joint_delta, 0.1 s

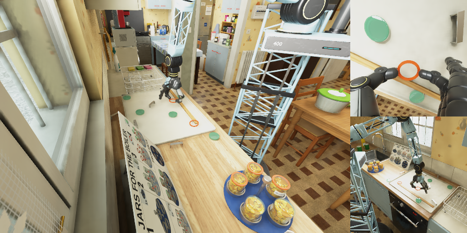R joints 60 67 -15 104 55 17 -15, 236 -575 49, 0 0 -100, -27 -96 0, 47, tips 0 -36 158, 30 98 175, 0 34 160, -30 96 176. Torso joints 873. Camera 1113 -154 589, -75 -34 -57, -43 90 2

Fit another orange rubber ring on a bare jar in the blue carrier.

R474461530561504462490485t500503499i500498501m500494498r500500500
